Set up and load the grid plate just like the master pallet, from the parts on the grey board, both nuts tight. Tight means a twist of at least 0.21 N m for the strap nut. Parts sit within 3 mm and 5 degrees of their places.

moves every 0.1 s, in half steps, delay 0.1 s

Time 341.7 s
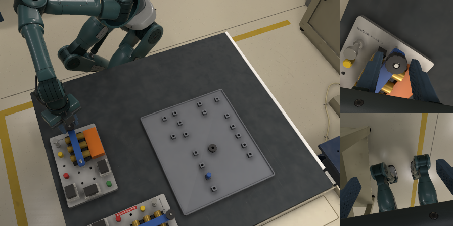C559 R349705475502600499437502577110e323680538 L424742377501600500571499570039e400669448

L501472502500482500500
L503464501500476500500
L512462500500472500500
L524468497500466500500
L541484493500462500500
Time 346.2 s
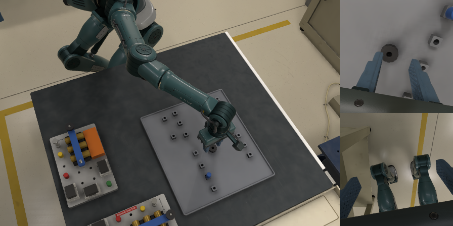C559 R349705475502600499437502577110e323680538 L548747364501600497413500451039e486689410

hold
L500500500
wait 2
L501502502502498499500
L502506503
L501512506
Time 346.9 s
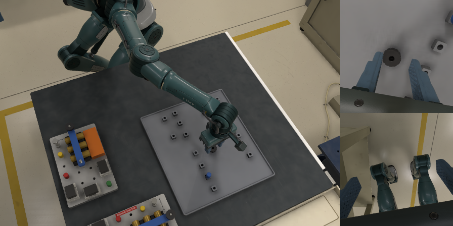C559 R349705475502600499437502577110e323680538 L549748364501600497414500448039e488690410

L503516508500498500500
L500516507502496499500
L501518506
L500518504
L502516503
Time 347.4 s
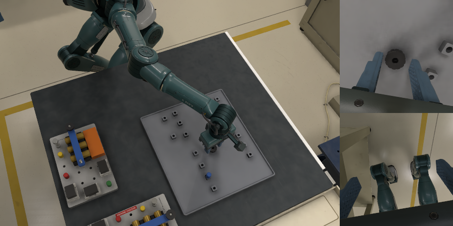C559 R349705475502600499437502577110e323680538 L550752366502600498415501447039e487691410

L500512500
L500508500
hold
hold
hold
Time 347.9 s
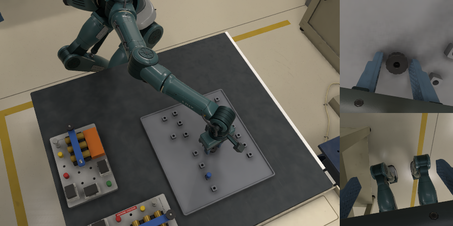C559 R349705475502600499437502577110e323680538 L550755367502600498415501447039e487692410

L499500498500500500461
hold
hold
hold
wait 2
L500492500500496500500
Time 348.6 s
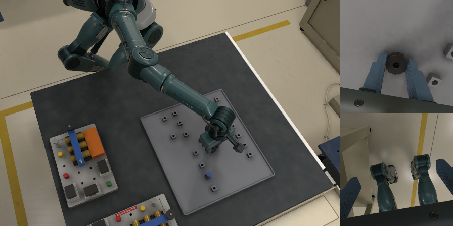C559 R349705475502600499437502577110e323680538 L550755366502600498415501447029e487692410

L499480498500492500500
L497462499500488500500
L496450500500484500500
L488436500500478500500
L480432498500474500500
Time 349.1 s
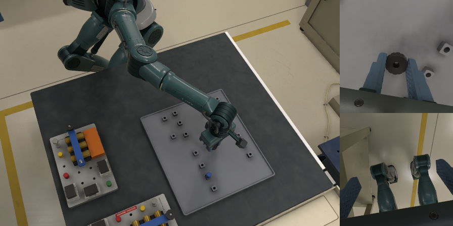C559 R349705475502600499437502577110e323680538 L549748366502600498421501439029e486690410

L467446497500472500500
L459466495500470500500
L458482493500466500500
L458492493500464500500
L451498490499464503500
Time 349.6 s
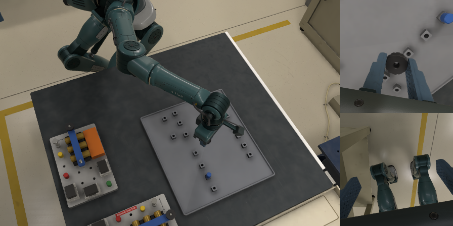C559 R349705475502600499437502577110e323680538 L540735365503600498441501420029e477684409

L443498488498464501500
L440498490500462500500
L438498492500462500500
L438498492500462500500
L440498490501464502500
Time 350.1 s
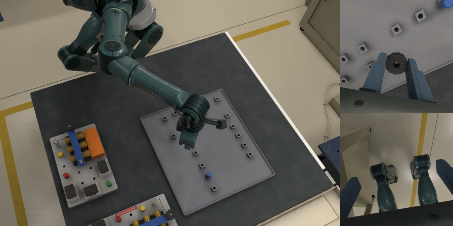C559 R349705475502600499437502577110e323680538 L525735363503600498472499404029e463683407

L438498492501464502500
L438498492500462500500
L437496490500462500500
L439496489500464500500
L437496490500464500500
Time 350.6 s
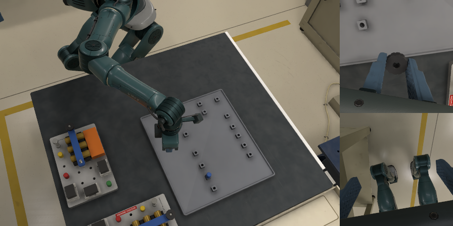C559 R349705475502600499437502577110e323680538 L507734360503600499508499400029e450684408

L437496490498462501500
L437496490499462503500
L437498490501464502500
L439498489500464500500
L439496489500462500500
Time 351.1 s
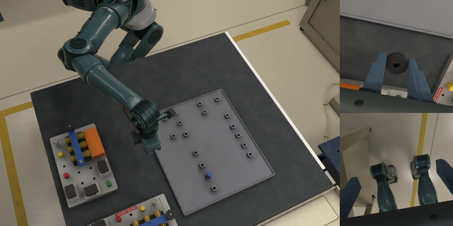C559 R349705475502600499437502577110e323680538 L490733357503600500542499409029e439684410

L440496490500462500500
L438496492498464501500
L437496490498464501500
L437496490500462500500
L437498490500462500500
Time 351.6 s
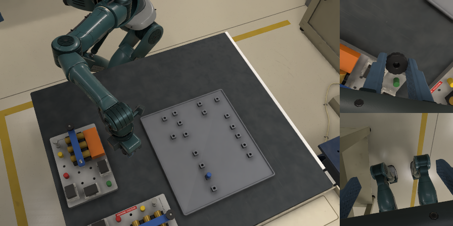C559 R349705475502600499437502577110e323680538 L472732353503600500571498429029e429686414

L438500492500462500500
L438500492498462501500
L438498492498462501500
L437496490500464500500
L439496489500464500500
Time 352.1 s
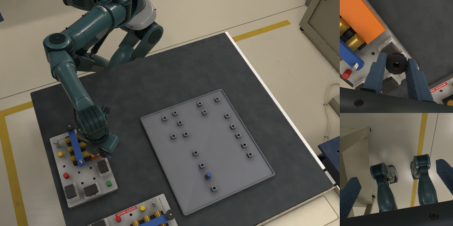C559 R349705475502600499437502577110e323680538 L455732350502600501591498459029e423687417

L449498490498462501500
L456502494499464503500
L459514495501472502500
L461524494500480500500
L472524496500486500500
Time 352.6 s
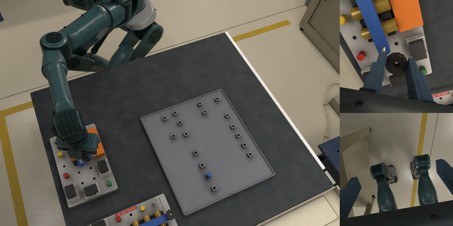C559 R349705475502600499437502577110e323680538 L441732347502600501599499490029e420688419

L485516498498490501500
L494508499498494501500
hold
L500500500
hold
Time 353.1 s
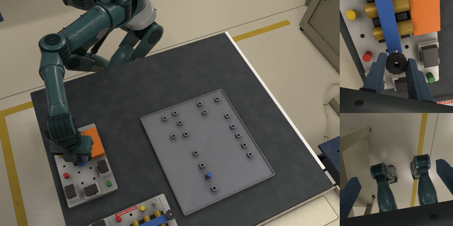C559 R349705475502600499437502577110e323680538 L437736347501600501600499498029e419690419

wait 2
L500502500
hold
L499504503
L499504503
L499504503
L500504500
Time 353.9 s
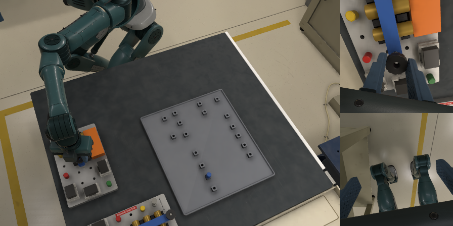C559 R349705475502600499437502577110e323680538 L437737347501600501600499498029e418691419

L500504500
L500504500
L500504500
L500504500
L500504500
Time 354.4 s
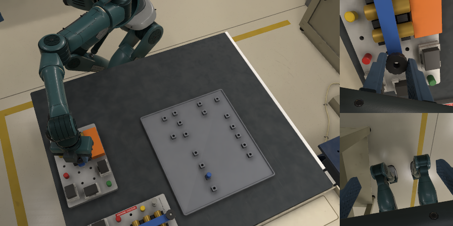C559 R349705475502600499437502577110e323680538 L437738347501600501600499498029e418691420

L500504500
L500504500
L500504500
L500504500
L502504499
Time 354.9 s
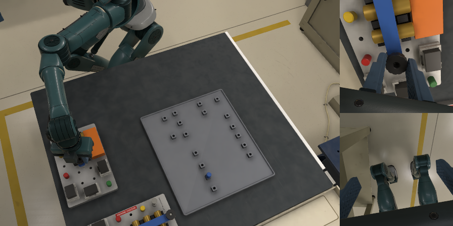C559 R349705475502600499437502577110e323680538 L437739347501600501600499498029e418692420

L502504499
L500504500
L500506500
L500506500
hold
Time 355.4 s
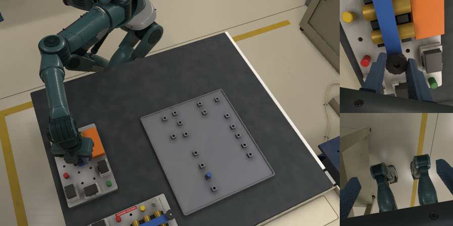C559 R349705475502600499437502577110e323680538 L437741347501600501600499498029e418692419

hold
L501504502502516499500
L501504502502534499500
L501504502502556499500
L501504502502576499500
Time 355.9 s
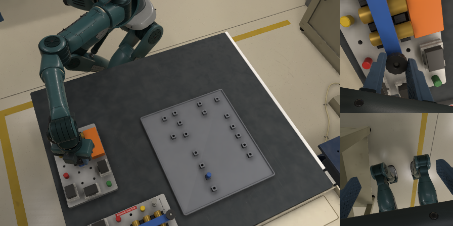C559 R349705475502600499437502577110e323680538 L437741347501600501599499486029e418692419

L501504502501592497500
L501504502501604497500
L501504502502608496500
L501504502502610496500
L503504501502610499500
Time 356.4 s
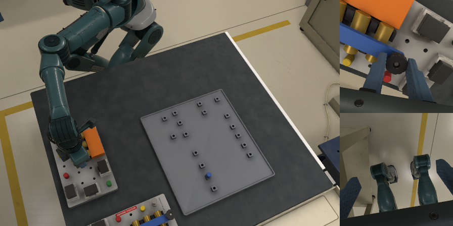C559 R349705475502600499437502577110e323680538 L437741348502600500554499416029e418692420

L503504501502610499500
L503504501502610499500
L503504501502610499500
L503504501502610499500
L503504501501610497500
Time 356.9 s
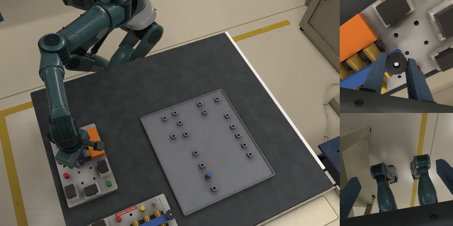C559 R349705475502600499437502577110e323680538 L438741348502600498456499410029e418691420

L502504499501610497500
L502504499502610496500
L502504499502610496500
L503504501503608498500
L503504501502610499500
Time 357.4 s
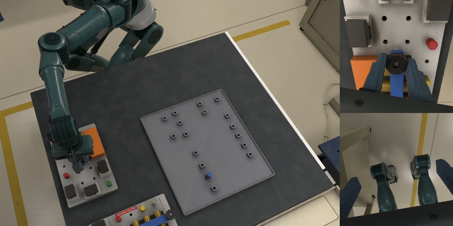C559 R349705475502600499437502577110e323680538 L439741347500600498400500491029e418690420

L503504501501610497500
L502504499501610497500
L502502499501610497500
L502504499501610497500
L502504499501610497500
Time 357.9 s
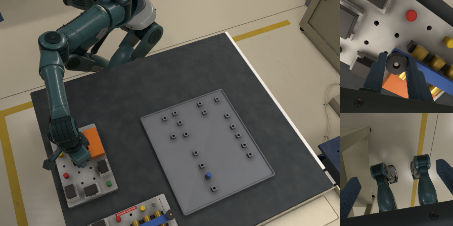C559 R349705475502600499437502577110e323680538 L439741346499600499441500580029e418688420

L500504500501610497500
L500504500502608499500
L500504500502598499500
L500504500502584499500
L500504500502564499500
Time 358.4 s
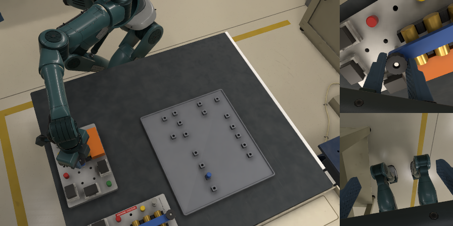C559 R349705475502600499437502577110e323680538 L438741346500600500536500593029e418687420

L501504502502542499500
L501504502502522499500
hold
hold
L500500500500500500500
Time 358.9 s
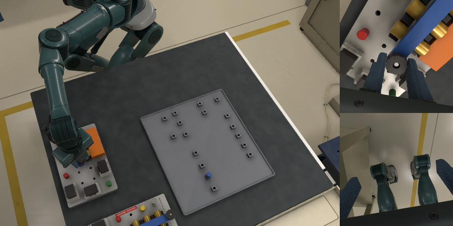C559 R349705475502600499437502577110e323680538 L437741346500600500566500575029e418686420

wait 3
L500500500500500500515
L500500500500500500509
hold
hold
L500500500500498500500
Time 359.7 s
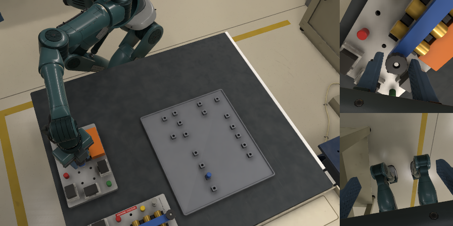C559 R349705475502600499437502577110e323680538 L437741346500600500566500575038e418686420

L500502500502486499500
L500502500502470499500
L501502502500450500500
L499500503498430501500
L498500501500410500500
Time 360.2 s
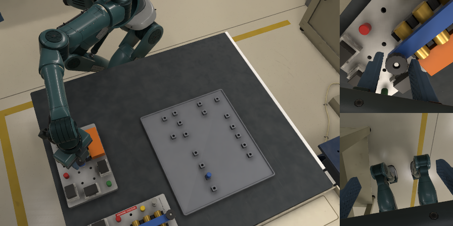C559 R349705475502600499437502577110e323680538 L438741346500600501548499588038e418686420

L502500499500398500500
L502500499498394501500
L500498500498392501500
L500500500498392501500
L500500500500390500500
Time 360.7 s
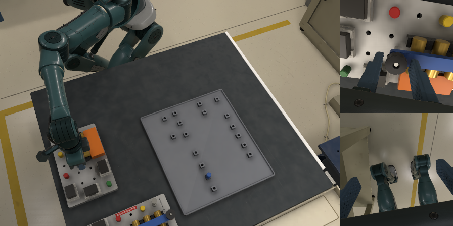C559 R349705475502600499437502577110e323680538 L439741346499600499458500591038e418688420

L497500499500390500500
L499500498497392499500
L500500500497392499500
L500500500498392501500
L500500500498392501500
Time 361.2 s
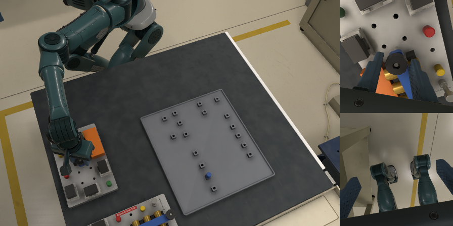C559 R349705475502600499437502577110e323680538 L439741347501600498401501510038e418690420

L501500502500390500500
L501500502500392500500
L502502499498392501500
L501502497498392501500
L499500498498392501500
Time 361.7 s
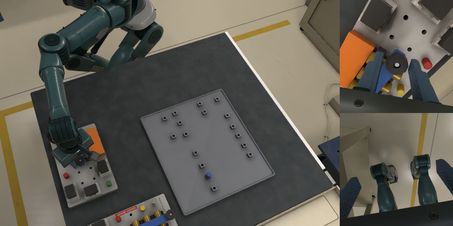C559 R349705475502600499437502577110e323680538 L439741348502600498439500420038e418691420

L500500500498392501500
L498500501500390500500
L500500500500390500500
L502500499498392501500
L500498500498392501500
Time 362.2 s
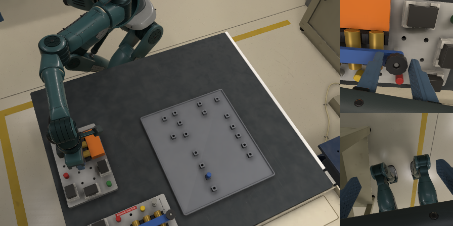C559 R349705475502600499437502577110e323680538 L438741348503600500537499407038e418692419

L500498500500392500500
L500500500500400500500
L500500500498412501500
L500500500498432501500
L500500500500454500500
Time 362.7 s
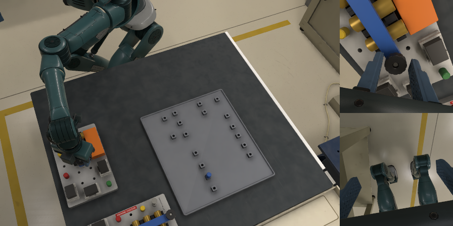C559 R349705475502600499437502577110e323680538 L437741347502600501597498476038e418692419

L500500500500474500500
hold
L500500500
hold
L500500500500500500497
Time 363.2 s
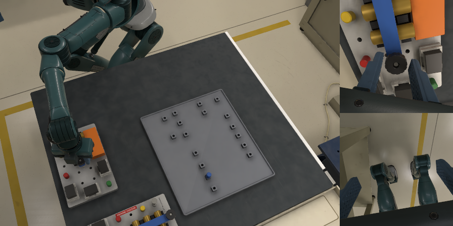C559 R349705475502600499437502577110e323680538 L437741347502600501600498499038e418693419

hold
L500500500500500500497
hold
L500500500500500500497
hold
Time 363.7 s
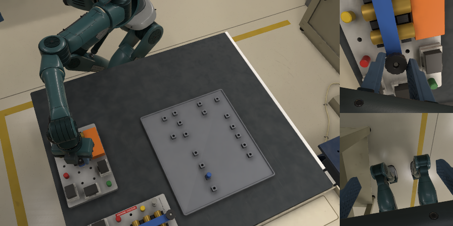C559 R349705475502600499437502577110e323680538 L437741347502600501600498499030e418693419

L501500502500500500497
hold
L501500502500500500497
hold
L501500502502500499497
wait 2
L501500502500516500500
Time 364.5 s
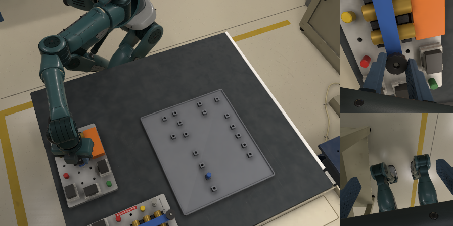C559 R349705475502600499437502577110e323680538 L437741347502600501600498499029e418693419

L501500502500534500500
L500500500502556499500
L500500500502576499500
L500502500502594499500
L500502500502604499500
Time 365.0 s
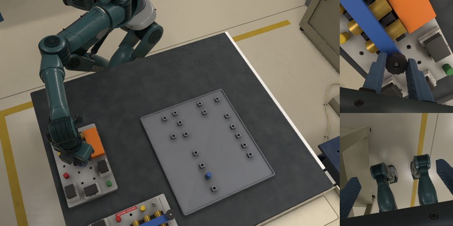C559 R349705475502600499437502577110e323680538 L437741348502600501588498452029e418692419

L500500500502608499500
L501500502500610500500
L500500500500608500500
L502500499502608499500
L502500499502608499500
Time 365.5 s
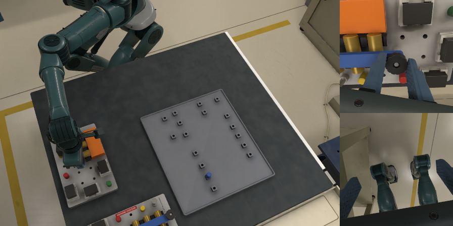C559 R349705475502600499437502577110e323680538 L438741348502600499505499400029e417692420

L500500500502610499500
L500500500502610499500
L500500500502608499500
L500500500502608499500
L501500502502610499500
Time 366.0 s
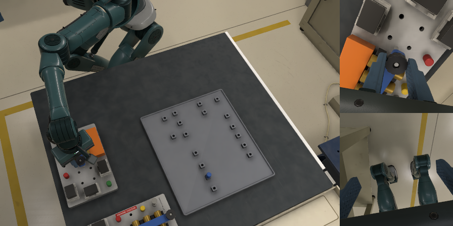C559 R349705475502600499437502577110e323680538 L439741348501600498418500443029e418691420

L501500502502610499500
L500500500502608499500
L500500500502608499500
L500500500500608500500
L501500502500610500500
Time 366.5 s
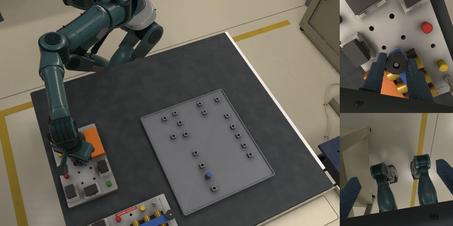C559 R349705475502600499437502577110e323680538 L439741347500600499409500541029e418689420

L501500502502610499500
L501500502502608499500
L501500502502608499500
L501500502502610499500
L501500502502608499500
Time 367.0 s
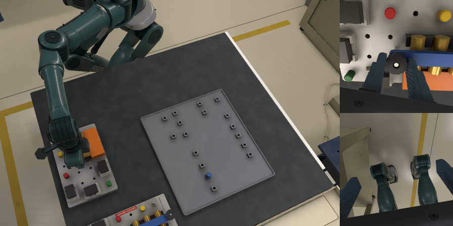C559 R349705475502600499437502577110e323680538 L438741346500600500488500599029e418688420

L501500502502598499500
L501500502502584499500
L501500502502564499500
L501500502502542499500
L501500502502522499500
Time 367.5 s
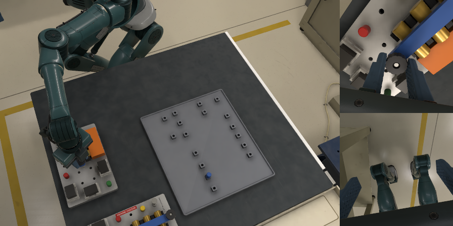C559 R349705475502600499437502577110e323680538 L437741346500600500561500579029e418686420

hold
hold
L501500502502498499509
hold
hold
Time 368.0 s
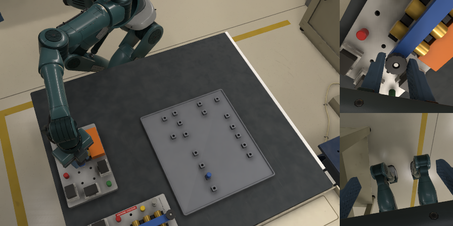C559 R349705475502600499437502577110e323680538 L437741346500600501566499575036e418686420

hold
L500502500500498500500
L500502500500484500500
L498500501500466500500
L498500501500444500500
L500500500498426501500
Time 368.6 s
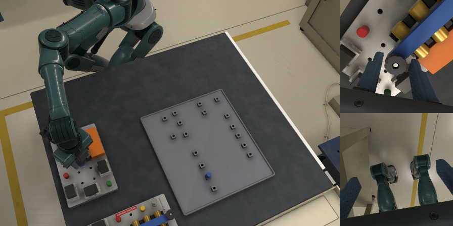C559 R349705475502600499437502577110e323680538 L437741346501600501555499583038e418686420

L502500499498408501500
L500500500498398501500
L500500500498392501500
L499500498498392501500
L501500497498392501500
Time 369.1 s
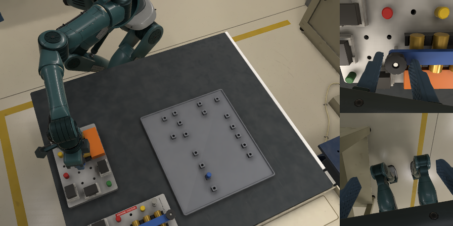C559 R349705475502600499437502577110e323680538 L438741346499600500472500596038e418688420

L502500499500392500500
L500500500500392500500
L500500500498392501500
L500500500498390501500
L500498500498392501500
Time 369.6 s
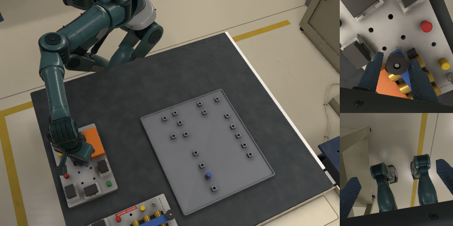C559 R349705475502600499437502577110e323680538 L439741347500600498404500527038e418689420

L500498500500392500500
L498500501500390500500
L500502500497390499500
L500502500497392499500
L500500500498392501500
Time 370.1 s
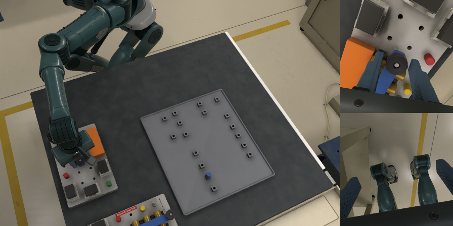C559 R349705475502600499437502577110e323680538 L439741348502600498428500431038e417691420

L500500500499392503500
L500500500500392500500
L500500500500390500500
L500500500498392501500
L500500500498392501500
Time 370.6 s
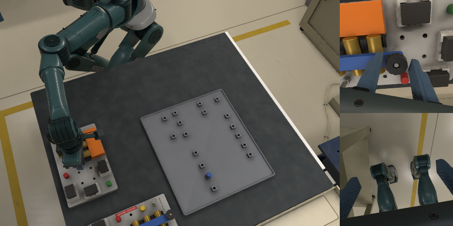C559 R349705475502600499437502577110e323680538 L438741348503600499521499402038e417692420

L500500500500390500500
L500500500500392500500
L501500502498402501500
L500500500498416501500
L500500500500436500500
